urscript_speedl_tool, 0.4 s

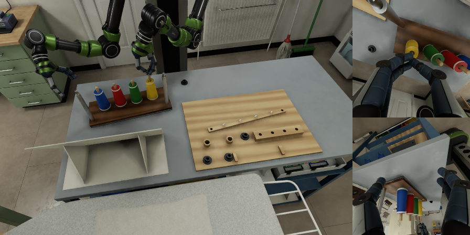R -569 718 757, 41 91 -6, 12 0 99, 110, tips 0 -65 146, 12 62 147, -12 63 147. L -150 625 735, 6 100 -7, -91 2 -42, 0, tips 0 4 145, 12 -4 146, -12 -4 146. Base. Camera 813, -3 80 60, 100 4 0

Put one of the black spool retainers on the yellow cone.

speedl(in_tool([0.000, 0.000, 0.000, 0.00, 0.00, 0.00]), a=5) # right
rq_move(32) # right
set_thumb([0.000, 0.000, 0.000]) # right
set_index([0.000, 0.000, 0.000]) # right
set_middle([0.000, 0.000, 0.000]) # right
speedl(in_tool([0.005, -0.043, 0.002, 0.00, 0.00, 0.00]), a=5) # left
rq_move(255) # left
set_thumb([0.000, 0.021, 0.005]) # left
set_index([0.000, -0.018, 0.002]) # left
set_middle([0.000, -0.016, 0.003]) # left
set_base([0.000, 0.000, 0.000])
